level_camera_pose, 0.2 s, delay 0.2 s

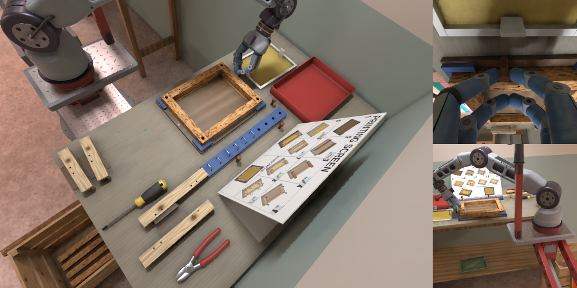R 154 622 628, -38 87 -32, 65 1 -76, 10, tips 18 -13 146, 18 13 146, -18 11 144, -18 -1 143. Base. Camera 1505, 9 90 43, 100 -10 0
R539655407462587468565501424010t500500500i500500500m500500500r500500500 B500500500

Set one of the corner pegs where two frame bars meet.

R536646408462587468565501424000t500510496i500485494m500493497r500507497
